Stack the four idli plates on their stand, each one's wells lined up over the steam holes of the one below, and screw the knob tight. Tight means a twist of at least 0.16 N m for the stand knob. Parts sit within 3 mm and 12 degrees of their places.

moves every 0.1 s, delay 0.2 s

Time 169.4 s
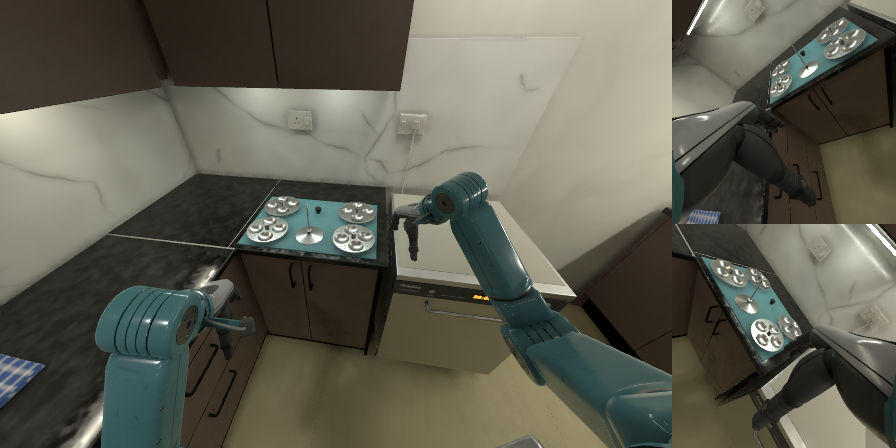C538 R545598361500600500475500597096t515488623i521606624m504606625e586595293 L450606309500600500524500403096t515512623i521394624m504394625e439613242 E486538

hold
B502501499
B508502496
B517505492
B525508487
B533510483
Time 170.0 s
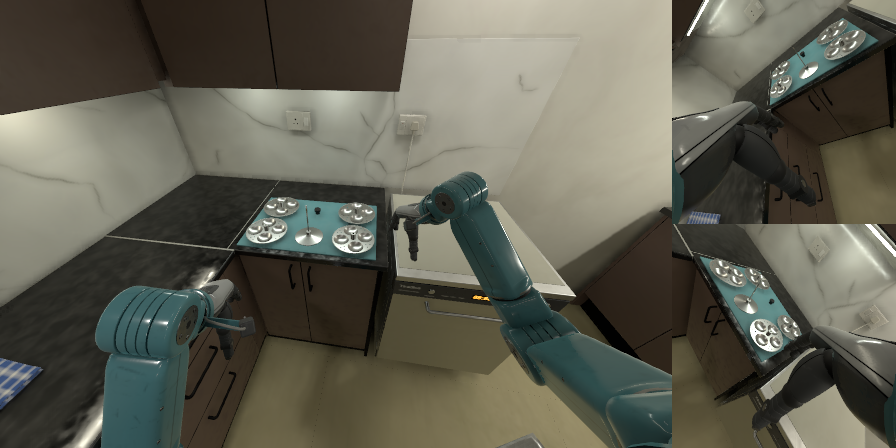C538 R545598362500600500475500597096t515488623i521606624m504606625e586595293 L450606309500600500525500403096t515512623i521394624m504394625e439613242 E486538

B540511480
B546513477
B551514474
B556516472
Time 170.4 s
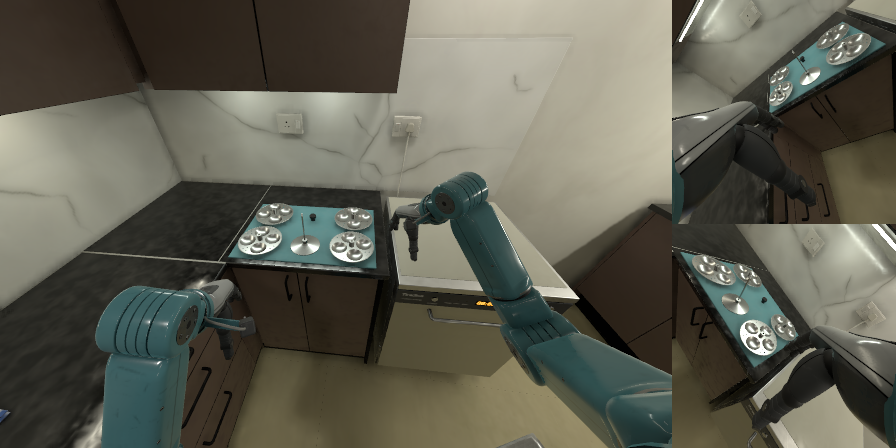C538 R545598361500600500475500597096t515488623i521606624m504606625e587595292 L450606309500600500525500403096t515512623i521394624m504394625e440613240 E486538

B560517470
B563517468
B565518467
B566518466
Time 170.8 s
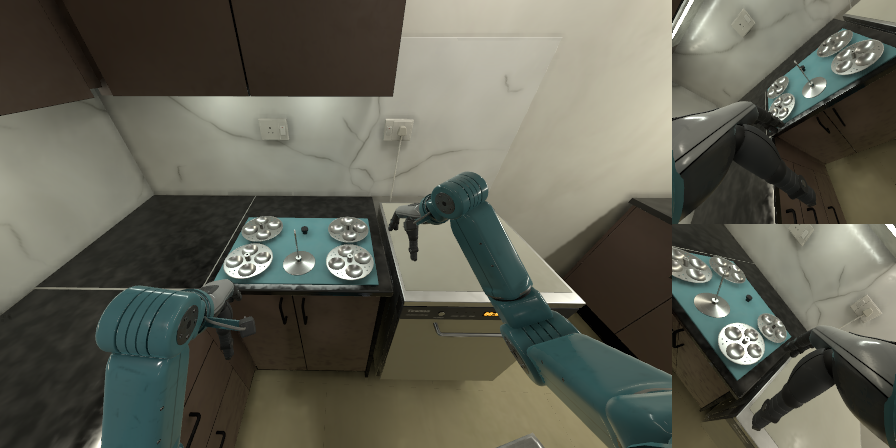C538 R545598361500600500475500597096t515488623i521606624m504606625e587595291 L450606309500600500525500403096t515512623i521394624m504394625e441613239 E486538

B565518467
B564517468
B562517469
B559516470
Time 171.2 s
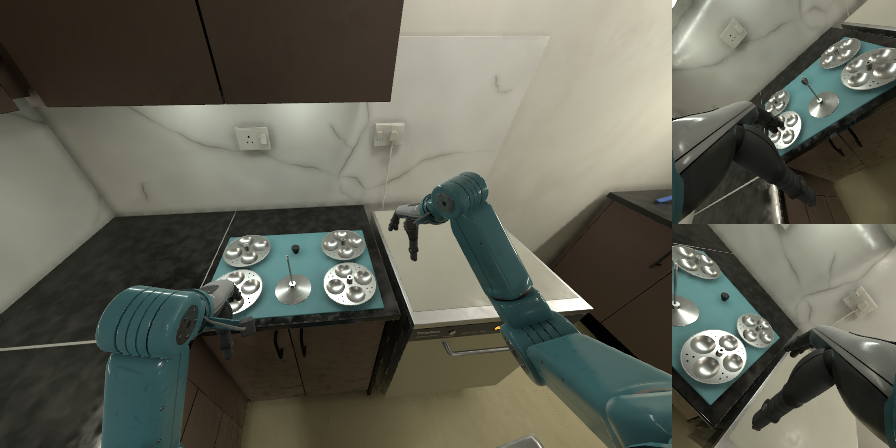C538 R545598361500600500475500597096t515488623i521606624m504606625e587595291 L450606309500600500525500403096t515512623i521394624m504394625e441613238 E486538

B554515472
B549514475
B543513478
B537511481
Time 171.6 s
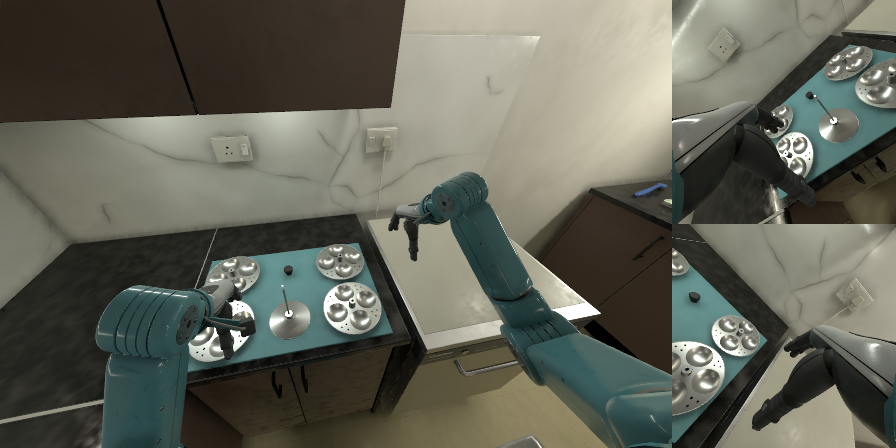C538 R545599361500600500475500597096t515488623i521606624m504606625e587595291 L450606309500600500525500403096t515512623i521394624m504394625e441613239 E486538

B529508485
B521506489
B514504493
hold
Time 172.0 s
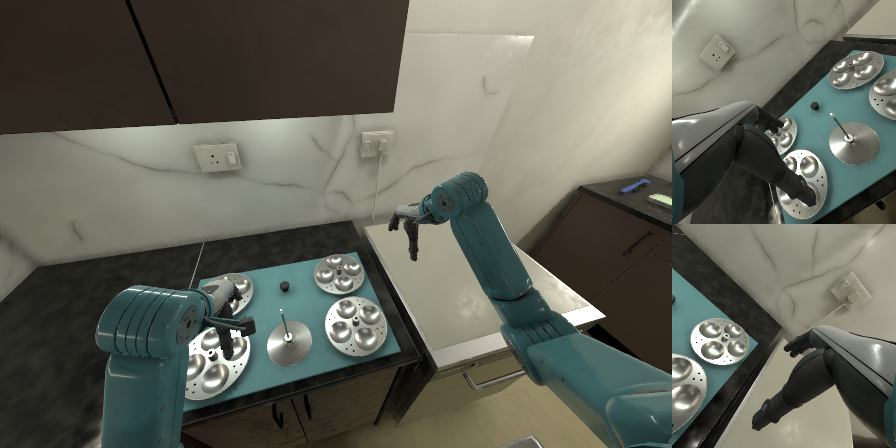C538 R545599361500600500475500597096t515488623i521606624m504606625e587595292 L450606309500600500525500403096t515512623i521394624m504394625e440613241 E486538

hold
hold
hold
hold
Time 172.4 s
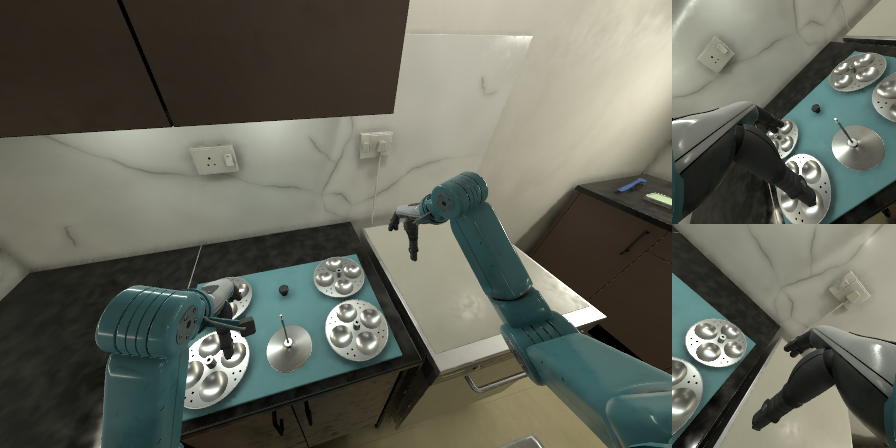C538 R545598361500600500475500597096t515488623i521606624m504606625e586595293 L450606309500600500524500403096t515512623i521394624m504394625e439613243 E486538

hold
hold
hold
E506505
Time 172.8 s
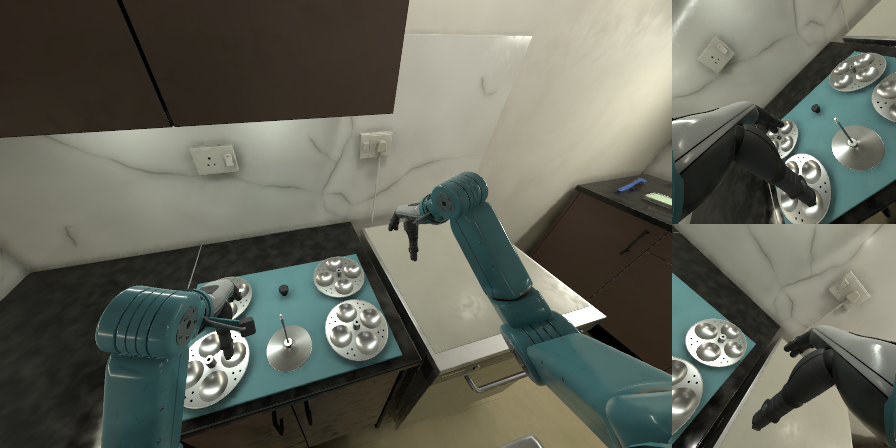C538 R545598361500600500475500597096t515488623i521606624m504606625e586595293 L450606309500600500525500403096t515512623i521394624m504394625e439613242 E486538

E526519
E548534
E557541
E544532
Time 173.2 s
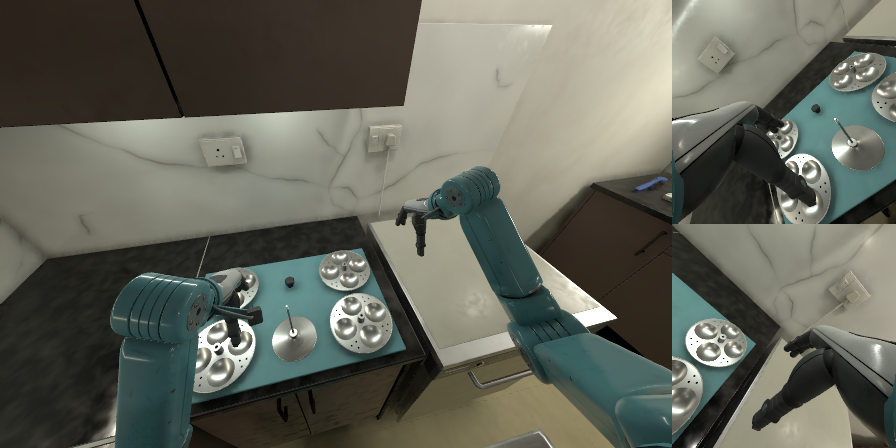C540 R553598359500600500481500598096t515488623i521606624m504606625e590594288 L455605313500600500519500402096t515512623i521394624m504394625e440612246 E489540

hold
hold
hold
hold
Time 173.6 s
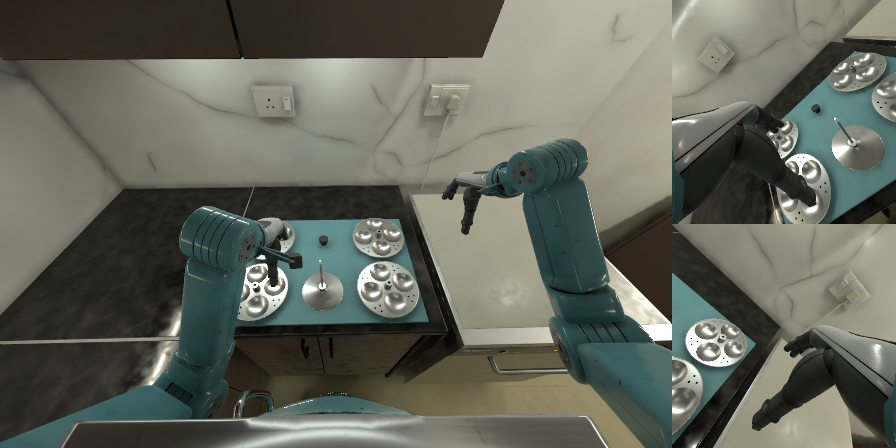C548 R575595349500600500499500600096t515488623i521606624m504606625e599591273 L470602321500600500501500400096t515512623i521394624m504394625e444609259 E500548

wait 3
Ri499500500m500496500
Ri497500500m500476497
Ri496500500m501450480
Ri495500500m502446456
Rm502467457
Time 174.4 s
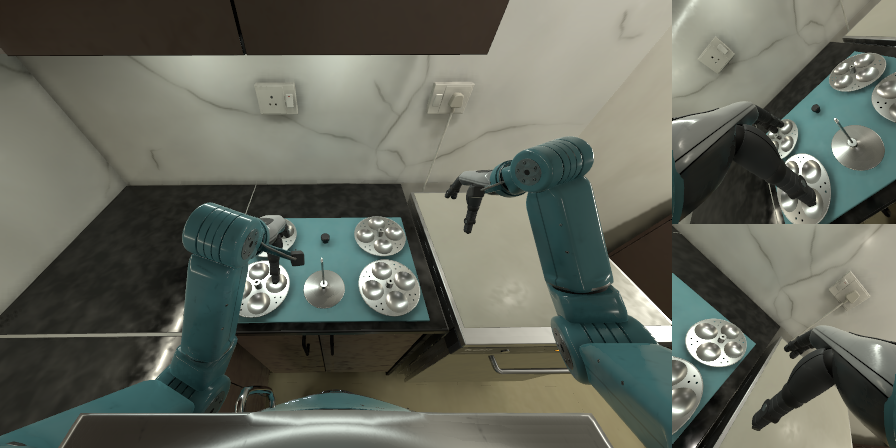C548 R576595349500600500500500600096t515488623i520606624m504598625e599591272 L471602321500600500500500400096t515512623i521394624m504394625e444609259 E500548

Rm501488474
hold
Rm500499495
hold
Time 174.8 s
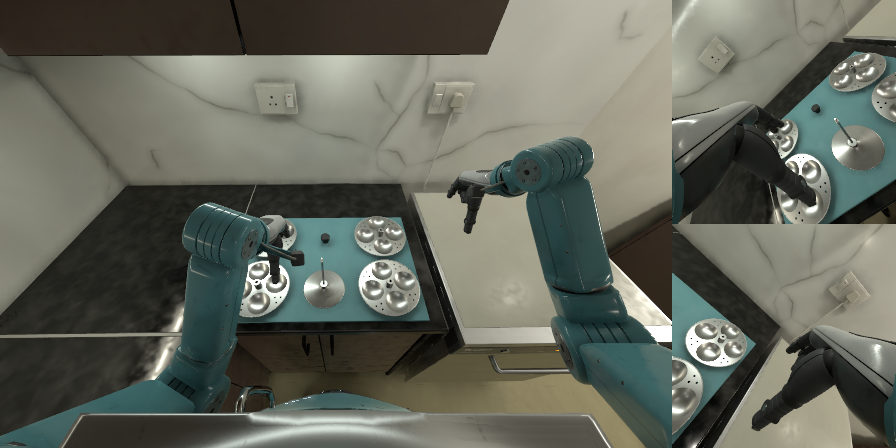C548 R576595349500600500500500600072t515488623i515605624m506545579e599591272 L471602321500600500500500400096t515512623i521394624m504394625e444609259 E500548

hold
Li499500500m500513500
Li496500500m500539491
Li495500500m501556468
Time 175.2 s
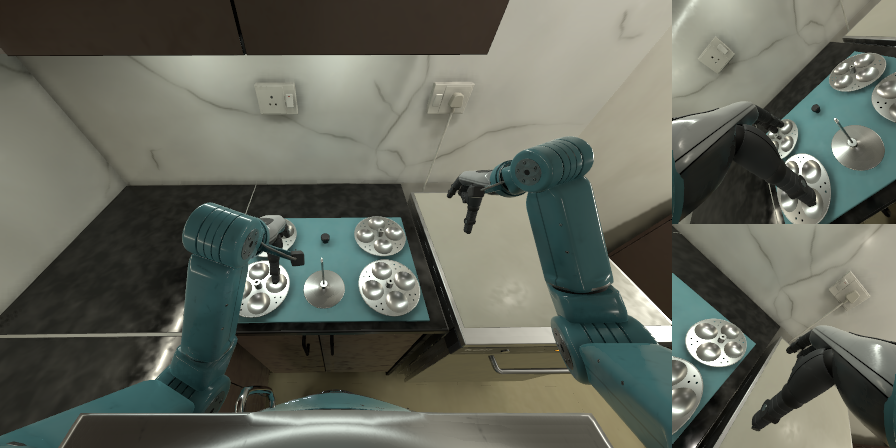C548 R576595349500600500500500600072t515488623i515605624m506544575e599591272 L471602321500600500500500400096t515512623i521394624m504394625e444609259 E500548

Li496500500m502545454
Lm502522461
hold
Lm500501493
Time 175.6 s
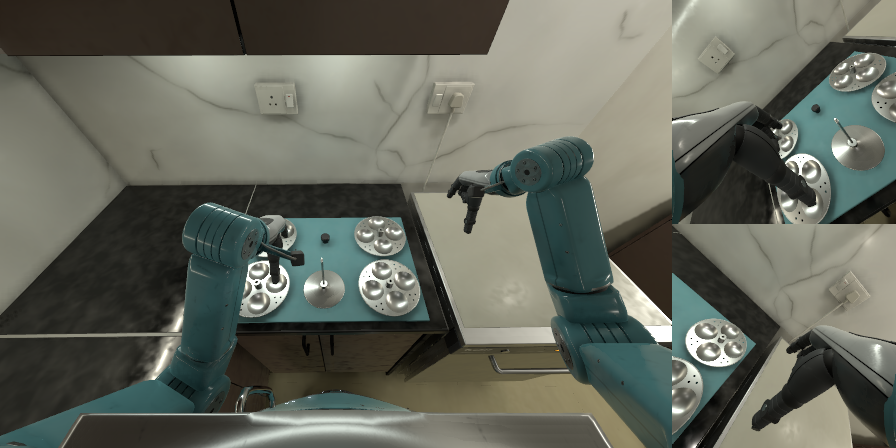C548 R576595349500600500500500600072t515488623i515605624m506544575e599591272 L471602321500600500500500400074t515512623i517395624m505451595e444609259 E500548

hold
Lm500500499
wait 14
R497501498500499501500t500502501i500492502 L496501501500500498500t500498501i499507502
R494503496500497503500t500507502i500487502 L491502502500500496500t500493501i499512501e488501498
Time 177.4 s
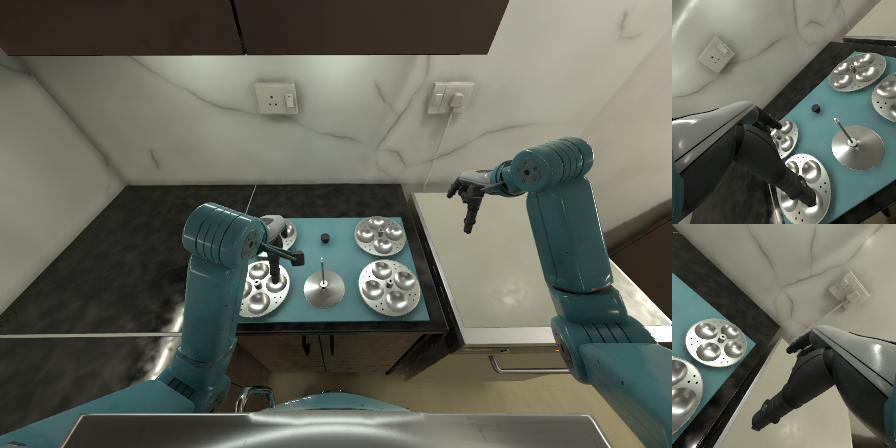C548 R576595349500600500500500600072t515488623i515605624m506544575e599591272 L471602321500600500500500400072t515512623i516395624m506456574e444609259 E500548

R488505493500493506500t500512501i500484501 L484504504500500492500t500488501i500515501e478502495
R483507491499490508500t500512501i500488500 L476505507500500488500t500487501i500511500e471502491
R479509489499488510500t500510500i500490500 L470506508500500485500t500490501i500511500e464501487
R477510488498488511500i500488500 L467507509500500483500t500495499i500512500e461500484
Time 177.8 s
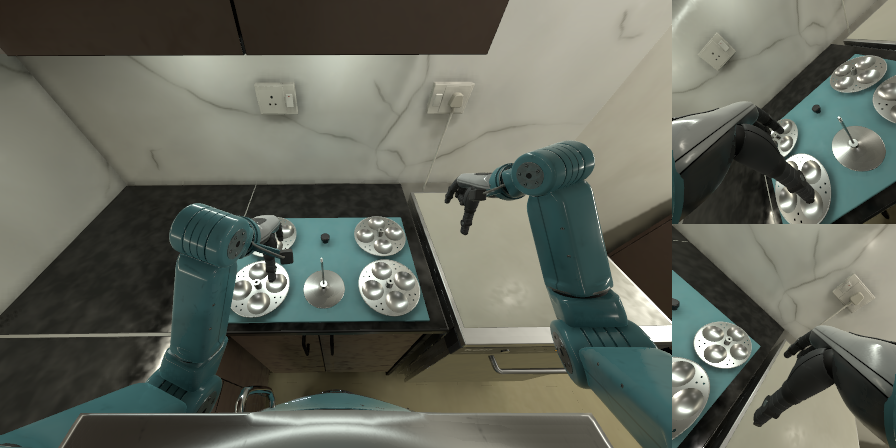C548 R573596347495600500495500600059t515494624i515592626m506544575e599593271 L467603322506600500500500400060t515507624i515407625m506456574e439610258 E500548

R475511487498487511500t500504499i500489500 L466508509500500483500t500497498i500511500e470500482
R475511487497487511500t500508500i500496500 L466508509500499483500t500493499i500505500e482500482
R476511487496487511500t500510500i500497500 L469507508500499484500t500490500i500504500
R476511487496487512500 L473506507501500486500t500489500
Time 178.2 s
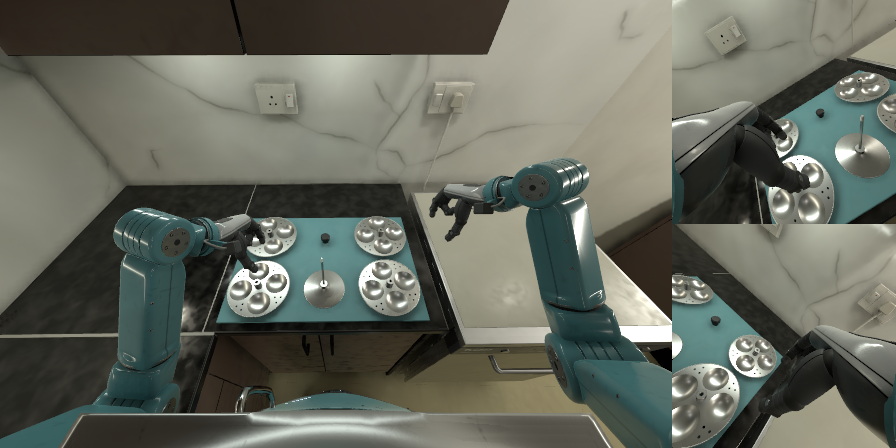C548 R563600342481598496477500597042t515504625i515578626m506544575e596597267 L455606326529596500500500400042t515496625i515421626m506456574e425610252 E500548

R475511488496486511500t500508500 L481505506501500490500t500498500i500504500
R476511488495487510500t500501499i500495499 L488503503500499494500t500489499i501514498m500500498
R477510489495488510500t501511498i502485497m500500497 Lt500498500i500501500m500501500
R480509490495489508500t500503500i499500500m500499500 L499500501t500496500i500497500m500500501
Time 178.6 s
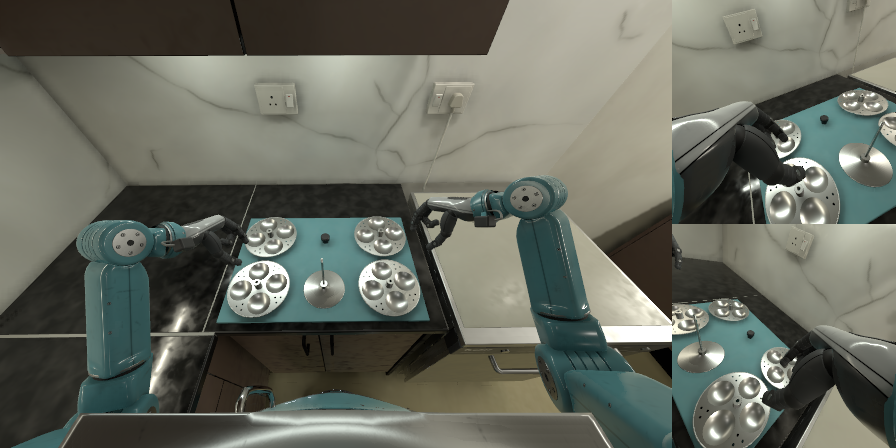C548 R552605336467593485458500591030t515515625i515575626m506544574e593600264 L444608329548588500500500400029t515485625i515425626m506456574e421610247 E500548

R486506493496492506500t500508499i500497499m500499500 L500500501500500500500m500500501
R491504496498495504500t500498500i499508501m500500501
Rt500498500
hold
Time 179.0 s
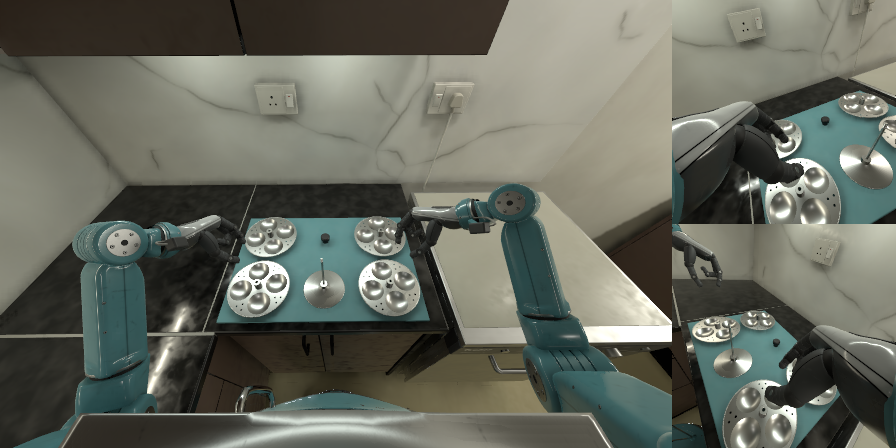C548 R543608331460587473444500583020t515521624i516569625m506543574e589601264 L443609330550587500501500400024t515481624i516427625m506457574e421610247 E500548

R500500500
hold
L500501500
R500504500499500500500e503503501 L500504500e495503498
R500511500e508507501 L500511500e489508497
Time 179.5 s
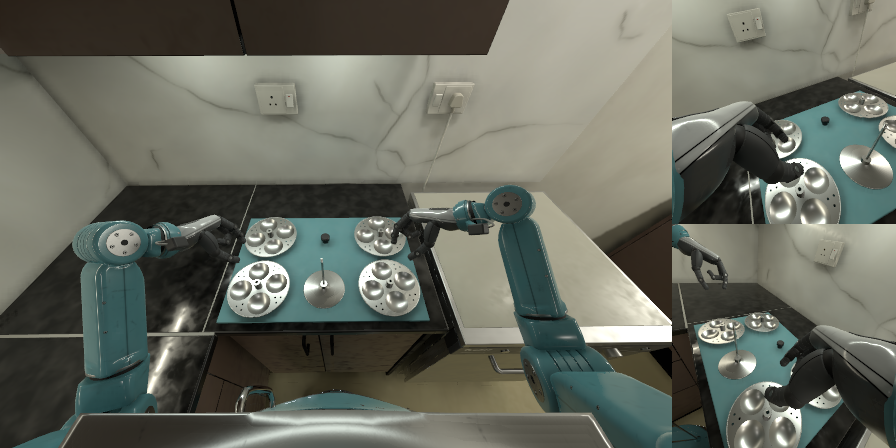C548 R542609331459587472443499582024t515520624i515574625m506544574e589602264 L443609330550587500501500400024t515481624i516426625m506457574e421610247 E500548

R500518501e512513500 L500518500e486514497
R500523501e512517499 L500524500e487518496
R500526500e511519498 L500527500e488519495
R500526499e510519499 L500525500e489519496
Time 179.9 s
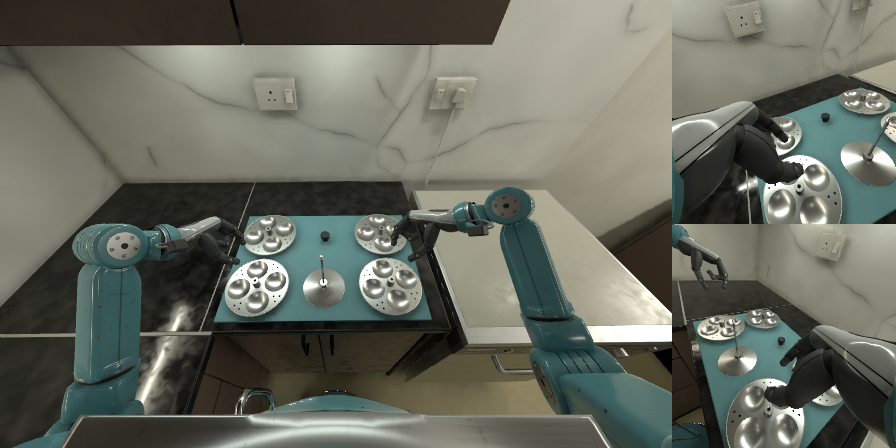C548 R542609330459586471443500582024t515519624i515574625m506544574e592599263 L443609329550587500501500400024t515481624i516426625m506457574e418608245 E500548

R500523500e508519500 L500522500e491519498
R500521500e507519501 L500521500e492519499
R501521500e507519501 L500522500e492518499
R500521500e507519501 L500522500e492518499
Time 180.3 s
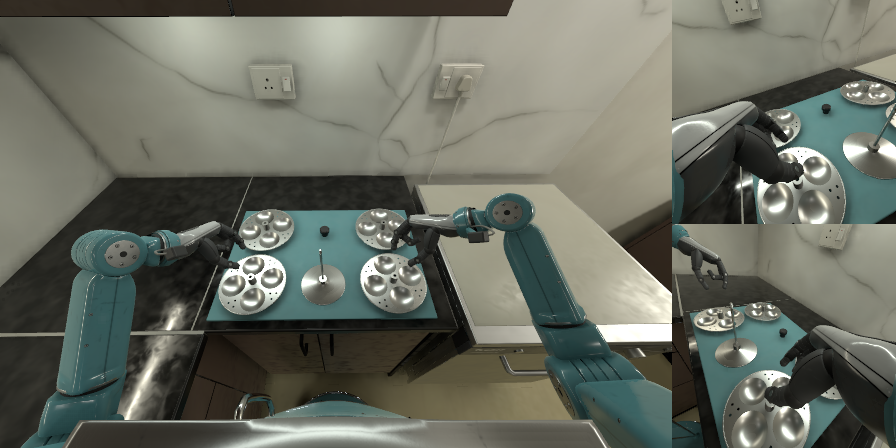C548 R542611328459586471443500582024t515519624i515574625m506544574e596598261 L443611326550587500501500400024t515481624i516426625m506457574e413607241 E500548

R500520500e507518502 L500520500e491518500
R500521501e508518502 L500521500e491518500
R500521500e509518502 L500521500e490517500
R500520500e510517502 L500520500e489516500
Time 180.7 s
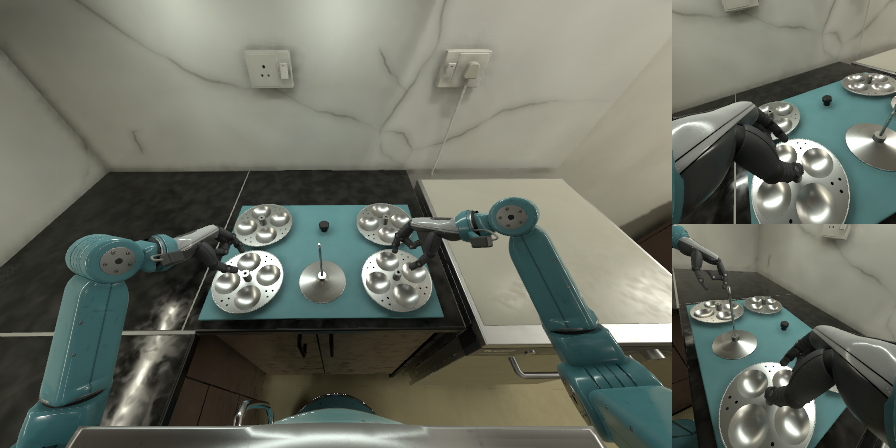C548 R542610325459586471443500582024t515519624i515574625m506544574e599597259 L443611324550587500501500400024t515481624i516426625m506457574e409605238 E500548

R500516500e510516503 L500516499e487515501
R501510500e511510503 L500510499e486510502
R500503499e508502502 L500503500e489502501
Re504498500
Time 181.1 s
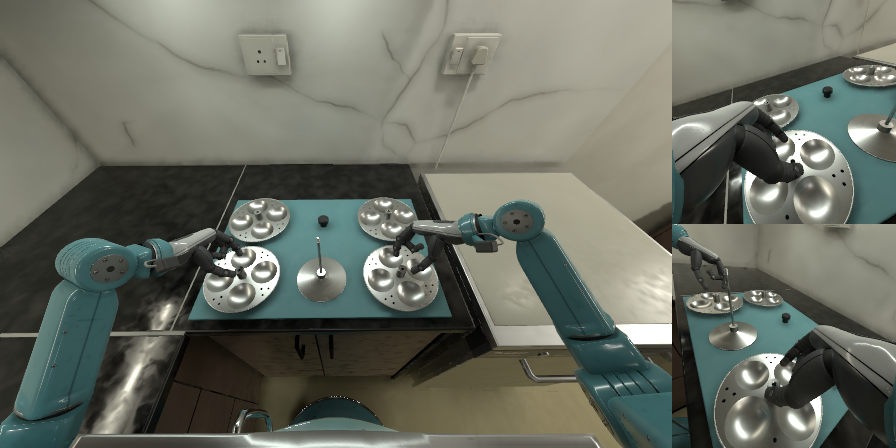C548 R542609322459586471443500582024t515519624i515574625m506544574e603595256 L443609320550587500501500400024t515481624i516426625m506457574e405603235 E500548

hold
hold
hold
R500507500t500504500i500497500
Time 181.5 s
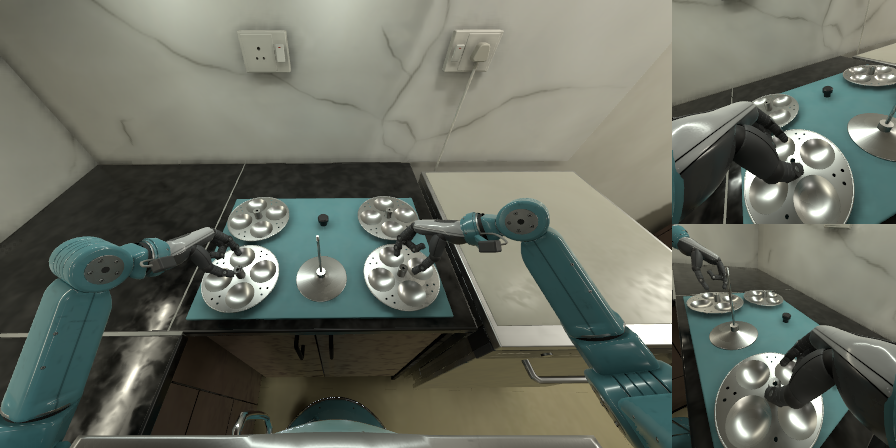C548 R542608321459586471443500582024t515519624i515574625m506544574e605595257 L443608320550587500501500400024t515481624i516426625m506457574e402603235 E500548

R499513500t500505500i500496500
R499517500501500500500i500496500
R500517500t500504500i500496500
R500513500t500503500i500496500
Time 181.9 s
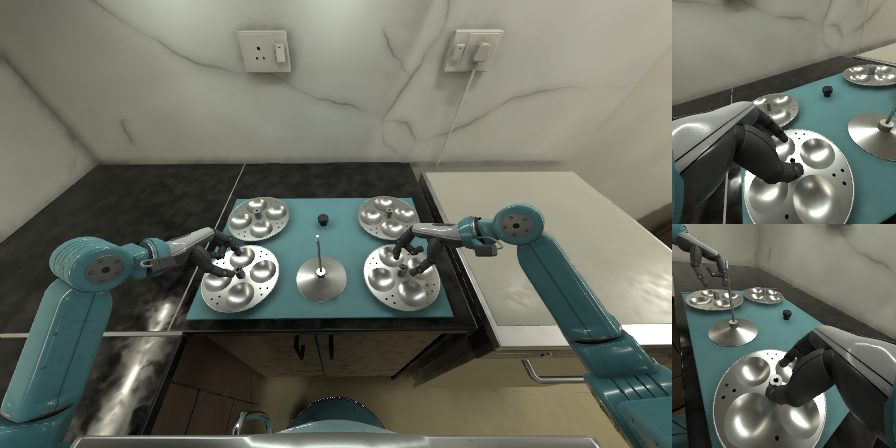C548 R542612321459586471443500582020t515523624i515572625m506544574e605595256 L443608320550587500501500400024t515481624i516426625m506457574e402603235 E500548

R500508500t500503500i500496500
R500504500t500503500i500496500
Rt500503500i500496500
Rt500503500i500496500
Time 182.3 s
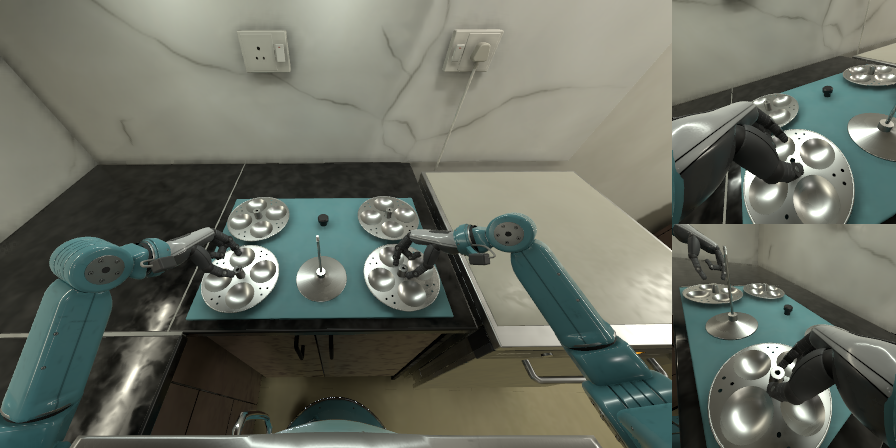C548 R542616321459587472443499582014t516527624i516567625m506544574e604597254 L443608320550587500501500400024t515481624i516426625m506457574e402603235 E500548

Rt500501500i500496500
Rt500499500i500496500
Ri500495500
Ri500495500
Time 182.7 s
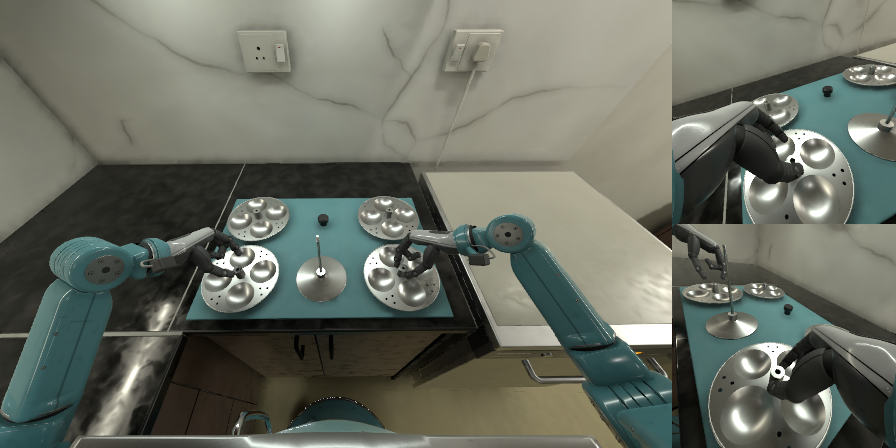C548 R542616321459587472443499582010t516528624i516562625m506544574e604597253 L443608320550587500501500400024t515481624i516426625m506457574e402603235 E500548

Rt500504499i500497499
Rt500510498i501492497m500500498
R500496500t501515496i502487495m500500497
R500489500m500500497
R500478500500501500500t501514496i502486495m500500497
R500468500500502500500m500500497
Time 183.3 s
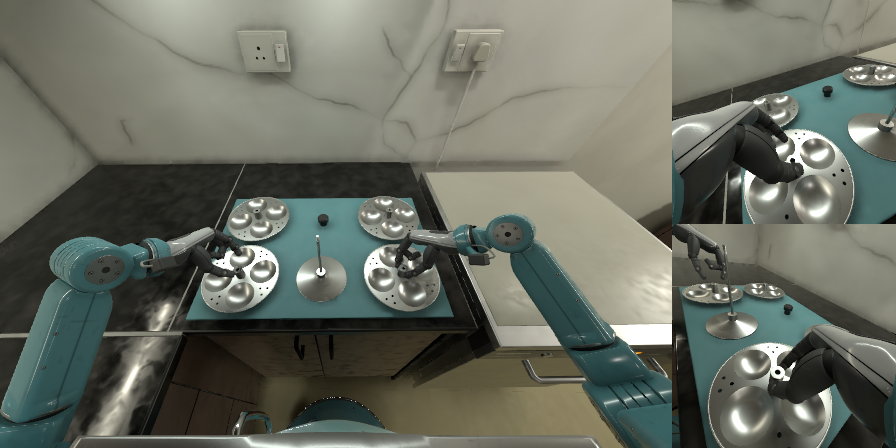C548 R542616321459587472443500582008t515529624i516560625m506544572e604597254 L443608320550587500501500400024t515481624i516426625m506457574e402603235 E500548

R500456500500503500500m500500497
R500449500500504500500m500500497
R499447500500504500500
R495448499499504500500t502514496m500500497
